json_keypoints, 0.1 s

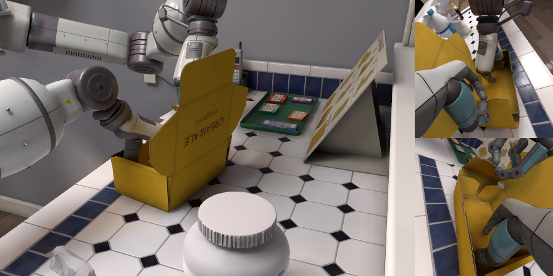R 704 89 24, 1 0 -100, 68 73 0, 22, tips 22 28 154, 22 87 155, 9 54 93. L 730 218 140, -6 20 -98, -28 94 21, 0, tips 24 -44 137, 28 -68 142, 9 -56 79. Base. Camera 1149 -580 474, -39 82 -41, 90 43 0
{"right": {"points": [703.3, 88.5, 143.8, 689.6, 73.5, 23.7, 718.2, 104.0, 23.9], "thumb": [21.6, 28.4, 153.7], "index": [22.2, 87.1, 155.1], "middle": [8.6, 54.1, 92.9]}, "left": {"points": [736.6, 193.5, 257.5, 726.8, 227.1, 142.3, 732.4, 208.4, 138.0], "thumb": [23.9, -43.6, 137.1], "index": [28.4, -68.1, 142.2], "middle": [8.8, -55.6, 79.5]}, "base": [0.0, 0.0, 0.000]}

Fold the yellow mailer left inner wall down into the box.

{"right": {"points": [703.8, 88.2, 128.1, 688.1, 70.7, 8.2, 719.5, 104.2, 8.0], "thumb": [21.7, 24.5, 154.4], "index": [22.2, 88.3, 155.5], "middle": [8.6, 53.9, 92.8]}, "left": {"points": [739.1, 194.5, 255.4, 720.0, 257.2, 146.6, 743.5, 179.1, 129.4], "thumb": [20.3, 2.9, 154.1], "index": [22.5, -121.4, 155.0], "middle": [8.8, -54.0, 89.8]}}
